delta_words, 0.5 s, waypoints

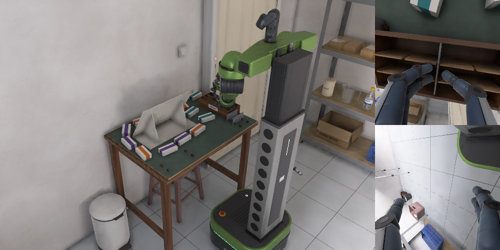R 706 1626 1816, 55 75 -36, -62 66 42, 126, tips 0 -75 146, 12 74 147, -12 74 147. L 229 1282 2267, 8 99 -8, -71 12 70, 17, tips 0 17 145, 12 -18 146, -12 -16 146. Base. Camera 2168, 0 55 83, 100 0 0

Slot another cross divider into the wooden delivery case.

R right 0 tipaway 0t500500500i500500500m500500500 L down 1 tipaway 0 close 1t500500500i500502500m500501500
